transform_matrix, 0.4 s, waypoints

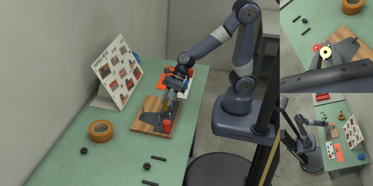R 397 230 149, 27 60 -76, 91 -41 -1, 27. Base. Camera 167 1325 997, 26 -77 -58, -95 -31 -1
matrix: 0.317 0.911 0.265 0.397 0.689 -0.413 0.596 0.230 0.652 -0.006 -0.758 0.149; gripper: 0.027
base: 0.000 0.000 0.000

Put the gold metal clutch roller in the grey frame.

matrix: 0.317 0.911 0.265 0.416 0.688 -0.413 0.596 0.260 0.652 -0.006 -0.758 0.138; gripper: 0.001
